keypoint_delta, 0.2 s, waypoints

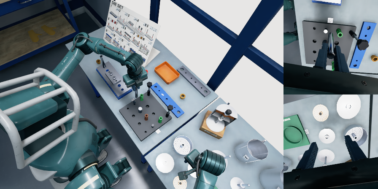R 218 753 59, 0 100 0, -60 0 80, 62. L -26 756 450, 1 100 1, 87 -1 49, 15. Base. Camera 1808, 0 88 48, 100 -1 0

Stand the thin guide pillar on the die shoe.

R500500500500499500500499500 L453511542485501493512500506 B500500500
